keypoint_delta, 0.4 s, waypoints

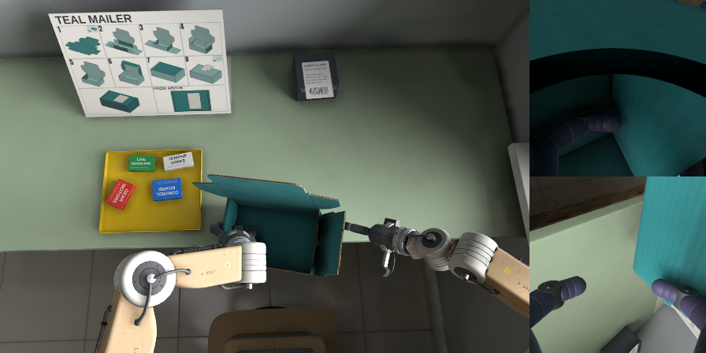R 202 1021 187, -62 71 33, -74 -67 5, 59, tips 0 -37 136, 0 39 138. L -89 1096 204, -17 85 51, -97 -24 7, 3, tips 0 15 134, 0 -4 120. Base. Camera 1930, 0 96 30, 100 0 0

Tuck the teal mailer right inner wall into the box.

R508499498489496496499498497t500500500i500498499 L506508495489487513479488513t500478481i500514497 B500500500
